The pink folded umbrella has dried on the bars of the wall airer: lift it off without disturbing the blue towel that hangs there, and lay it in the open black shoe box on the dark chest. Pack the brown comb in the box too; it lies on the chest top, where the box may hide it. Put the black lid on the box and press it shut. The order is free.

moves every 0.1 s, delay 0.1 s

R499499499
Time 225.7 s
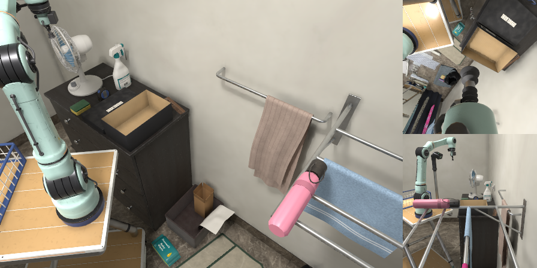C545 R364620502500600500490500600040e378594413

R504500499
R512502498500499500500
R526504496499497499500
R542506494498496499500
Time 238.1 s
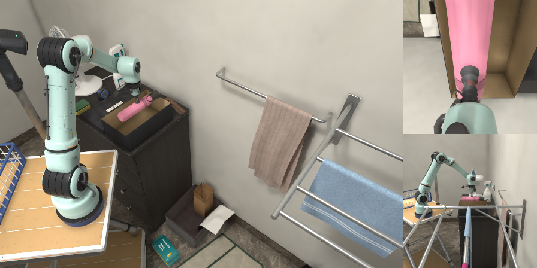C545 R426712517500600500410500544000e394608448

R498525500
R498536499
R498542499
R499543500
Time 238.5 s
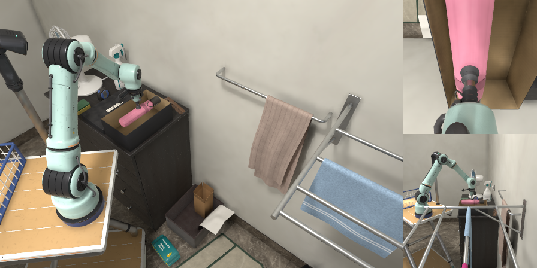C545 R425723517500600499410501544000e395611454

R499541500
R499535499
R499525499
R499515500
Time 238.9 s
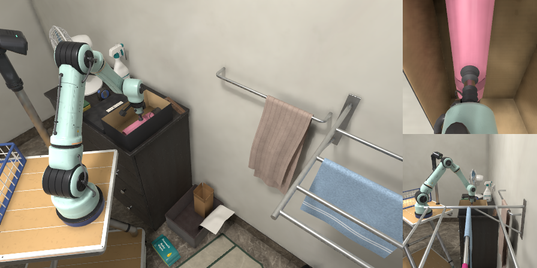C545 R425742517500600499410501544000e397620464

R499508500e498506507
R499506500e498505505
Re500502502
R499501499500500500530
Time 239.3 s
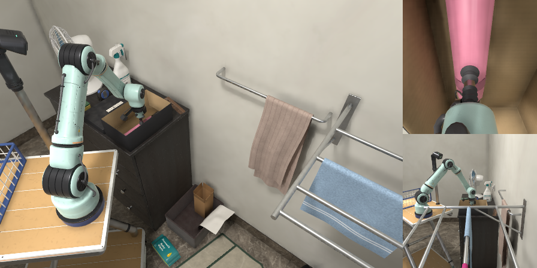C545 R425747517500600500410500544000e397623468

hold
hold
hold
hold
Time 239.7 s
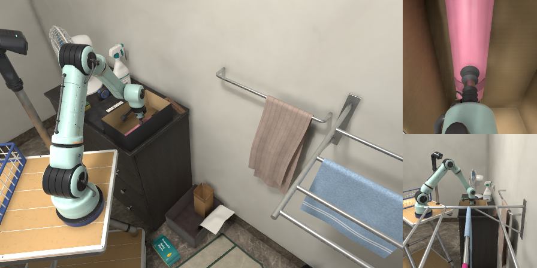C545 R425748517500600500410500544040e397623468

hold
hold
hold
R500491499500497500500
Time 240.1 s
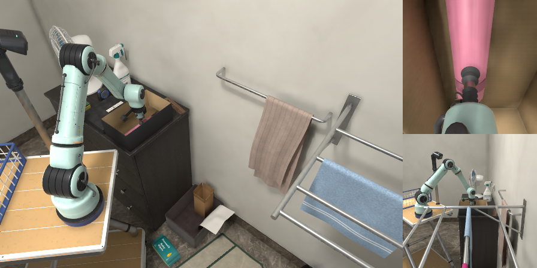C545 R425748517500600500410500544040e397623468

R500480499500493499500
R499465499501487498500
R500453501501480498500
R507450509501475497500
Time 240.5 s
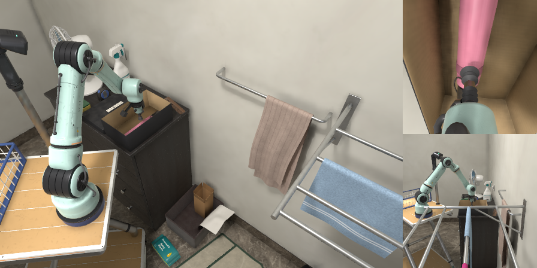C545 R425736517502600501404502529040e397618462

R515455520501472496500
R524470533500472496500
R531486544500474497500
R535495549501475497500
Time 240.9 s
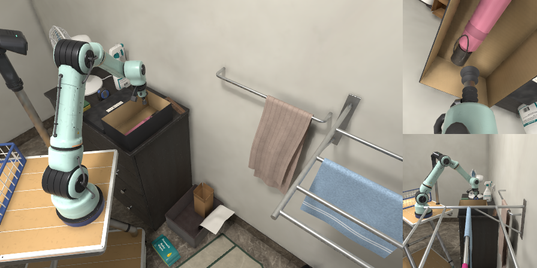C545 R436720532507600504402507482040e404616458

R535498549501475497500e524530526
R535500549501475497500
R536500550502475496500
R536501549502475496500
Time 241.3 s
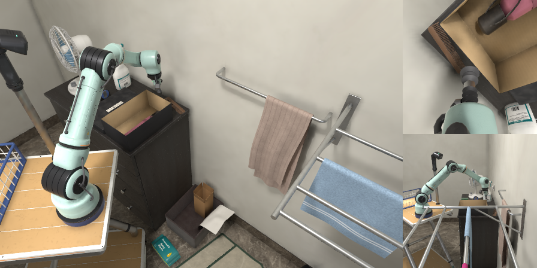C545 R453720554509599508416512446040e416632470

R533505547502476497500
R525523535502483498500
R516541522501490498500
R506550511501495499500
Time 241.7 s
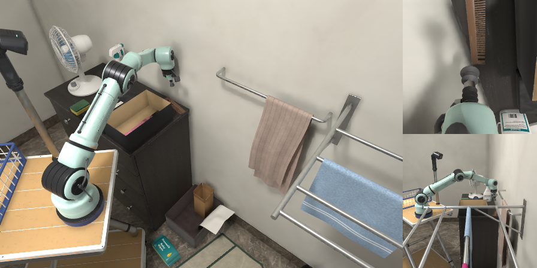C545 R465730570510599511434515426040e425654481

R500549502
R499536499
R498522499
R498510499
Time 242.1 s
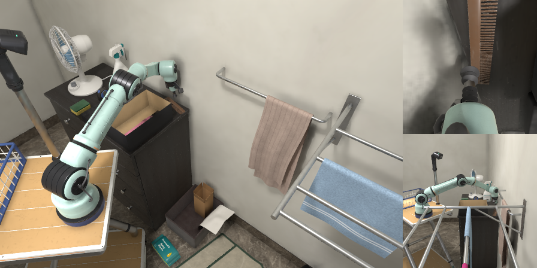C545 R465747571510599512435515425040e426662484

hold
hold
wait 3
R498498498
hold
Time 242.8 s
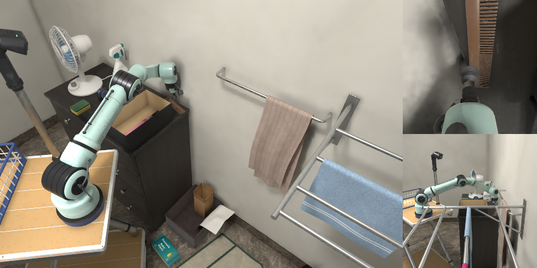C545 R465748571510599512435516425040e426662484

hold
hold
R498505498499498500460
R497513498497497501500
R497520498497497502500
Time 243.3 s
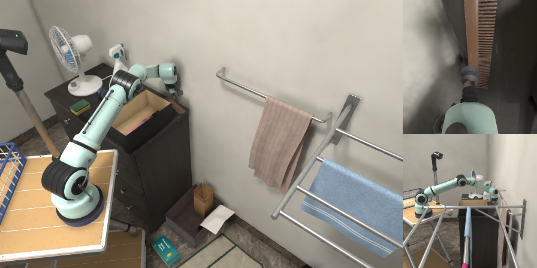C545 R464750571509599511437514424040e427665485

R498523498498497502500
R499517498
R498511498
R499506499
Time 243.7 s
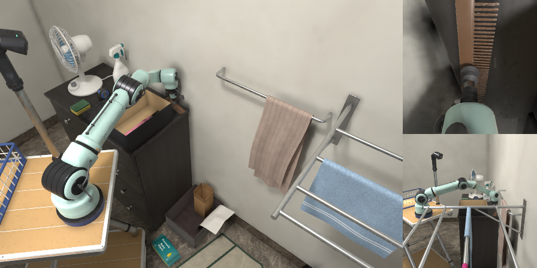C545 R464759570506599508439511422000e428671486

R499505499
hold
R499503499
hold
